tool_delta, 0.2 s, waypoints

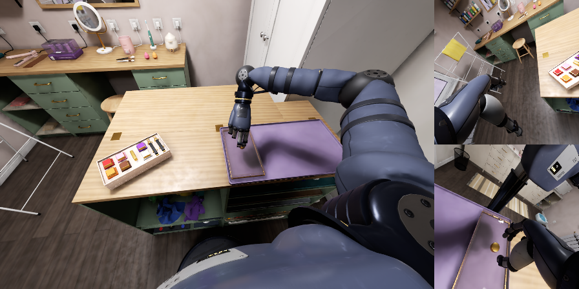R 97 445 386, 0 100 0, -16 0 -99, 42, tips 15 19 124, 24 75 125, 7 75 125, -10 41 66, -21 39 59. L -514 222 73, 0 100 0, 60 0 -80, 96, tips 15 12 123, 21 -106 124, 4 -106 125, -13 -107 122, -28 -104 102. Camera 532, 0 78 62, 100 0 0

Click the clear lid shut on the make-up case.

R501500501500500500500t500500500i500500500m500499500r500500500l500500500 L500500500
